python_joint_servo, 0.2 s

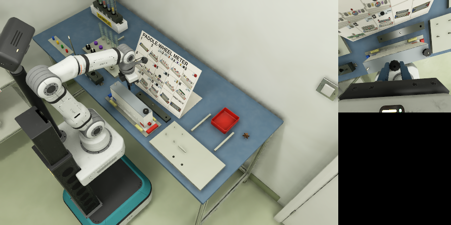R joints 0 -19 132 -1 67 -168, 319 -5 181, 0 -1 -100, -20 -98 1, 29. Torso joints 420. Base. Camera -207 -819 1356, 39 40 -83, 72 -69 0
arm.servo_j([0.008, -0.340, 2.301, -0.014, 1.177, -2.939])
arm.gripper.move(0.029)
torso.move(0.420)
base.move(0.000, 0.000, 0.000)

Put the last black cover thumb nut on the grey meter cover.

arm.servo_j([-0.154, -0.351, 2.289, -0.001, 1.198, -2.948])
arm.gripper.move(0.021)
